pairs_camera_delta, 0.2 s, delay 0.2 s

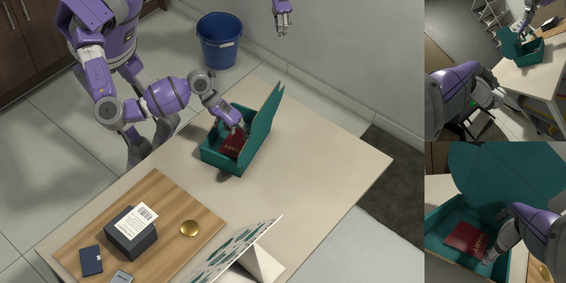R 62 -36 1736, 3 63 78, 88 35 -33, 96, tips 15 -10 124, 24 102 125, 7 103 125, -10 41 62. L 260 -425 1973, 8 87 49, -17 -47 86, 31, tips 15 -24 125, 24 -70 125, 6 -70 125, -10 -40 66. Base. Camera 2246, -3 -63 -78

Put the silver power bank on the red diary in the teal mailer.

R: position x=-61 y=+50 z=-55 rotation rx=+0.2 ry=-0.1 rz=+0.0 thumb thumb_x=+0 thumb_y=+3 thumb_z=+1 index index_x=+0 index_y=+0 index_z=+0 middle middle_x=-1 middle_y=-1 middle_z=+0 ring ring_x=+0 ring_y=+0 ring_z=+3 | L: position x=+0 y=+0 z=+0 rotation rx=+0.0 ry=+0.1 rz=+0.1 grip=+1 thumb thumb_x=+0 thumb_y=+0 thumb_z=+0 index index_x=+0 index_y=-1 index_z=+1 middle middle_x=+0 middle_y=+0 middle_z=+0 ring ring_x=+0 ring_y=+0 ring_z=+1
